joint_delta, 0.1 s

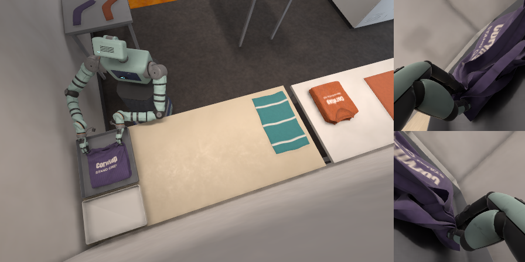R joints 47 49 -37 90 32 -39 51, 674 -222 41, 47 13 -88, 85 22 48, 0, tips 15 36 103, 17 49 106, 4 48 106. L joints 59 17 -59 96 21 -114 117, 572 3 41, 48 10 -87, -86 -16 -49, 3, tips 13 -34 103, 18 -50 106, 5 -49 106. Torso joints 193. Base. Camera 902 592 1430, -34 -2 -94, -13 99 3

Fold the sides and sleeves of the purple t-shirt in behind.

R508504493501517487499499t502528483i499475487m500488494 L498500508503510499495497t505471482i499524488m499513493 B500500500
